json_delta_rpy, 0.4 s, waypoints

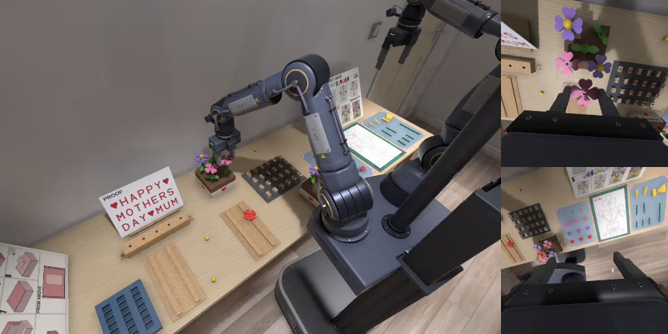R 402 -251 522, 0 0 -100, 0 -100 0, 110. L 472 391 219, 0 0 -100, 23 -97 -1, 52. Base. Camera -189 653 924, 60 -34 -73, -45 -89 4

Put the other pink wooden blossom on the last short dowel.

{"right": {"position": {"x": 0.0, "y": -0.2, "z": 0.0}}, "left": {"position": {"x": 94.5, "y": -2.8, "z": 46.7}, "rotation": {"roll": -0.4, "pitch": 0.0, "yaw": -0.5}, "grip": 0.42}}
